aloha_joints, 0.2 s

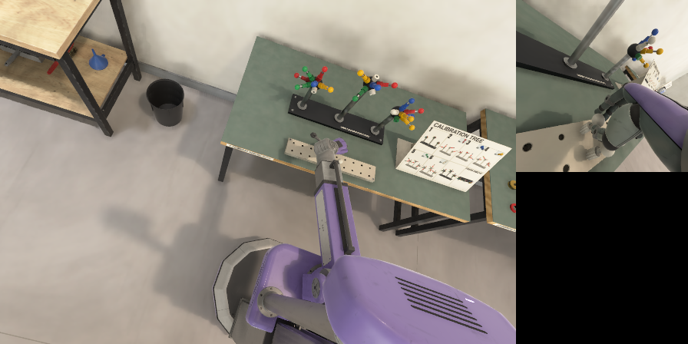R joints -13 73 78 -52 -55 77, 687 25 798, 12 -20 -97, 74 -63 22, 16, tips 15 32 121, 24 64 123, 6 62 122, -8 28 68, -16 30 59. Torso joints 629. Base. Camera -45 424 1960, 38 -7 -92, 31 -93 20
[-0.230, 1.283, 0.078, -0.906, -0.962, 1.338, 0.17, 0.015, 0.032, 0.121, 0.024, 0.064, 0.123, 0.006, 0.062, 0.122, -0.008, 0.028, 0.068, -0.016, 0.030, 0.059, 0.629, 0.000, 0.000, 0.000]

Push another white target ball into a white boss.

[-0.231, 1.304, 0.074, -0.894, -0.976, 1.318, 0.01, 0.019, 0.061, 0.108, 0.021, 0.047, 0.118, 0.005, 0.047, 0.116, -0.008, 0.028, 0.064, -0.016, 0.031, 0.058, 0.629, 0.000, 0.000, 0.000]
